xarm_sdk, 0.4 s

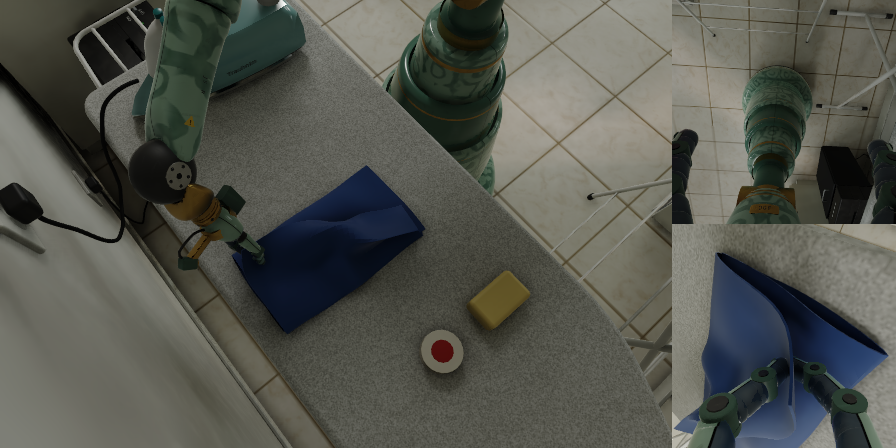R 179 -607 915, 52 18 -84, -76 -34 -55, 0, tips 0 -2 97, 0 4 98. L 357 -25 1144, 0 0 -100, 0 -100 0, 83, tips 0 50 96, 0 -49 97. Camera 383 -651 1533, -27 23 -94, 63 77 1
right.set_servo_cartesian([178.8, -606.7, 915.3, -146.9, -2.4, -67.3])
right.set_gripper_position(0)
right.move_thumb(0.0, -1.7, 97.2)
right.move_index(0.0, 4.1, 98.3)
left.set_servo_cartesian([357.0, -25.3, 1143.6, -179.9, 0.1, 0.0])
left.set_gripper_position(850)
left.move_thumb(0.0, 49.7, 96.4)
left.move_index(0.0, -49.3, 96.7)

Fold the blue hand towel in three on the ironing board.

right.move_thumb(0.0, 16.9, 85.3)
right.move_index(0.0, -22.8, 79.3)
left.set_servo_cartesian([356.9, -25.2, 1143.6, -179.8, 0.1, 0.0])
